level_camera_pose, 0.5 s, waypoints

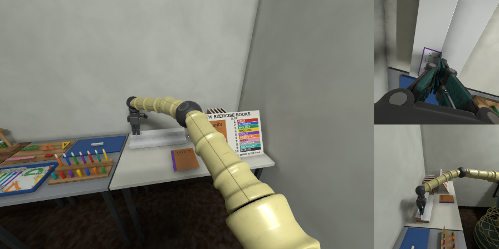R -374 513 835, -11 99 2, 16 4 -99, 0. Base. Head -29 28. Camera 606, 0 47 88, 100 0 0
R406628459489599502516504401000 B500500500 E500500

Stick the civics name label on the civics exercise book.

R407618459485599501516503401000
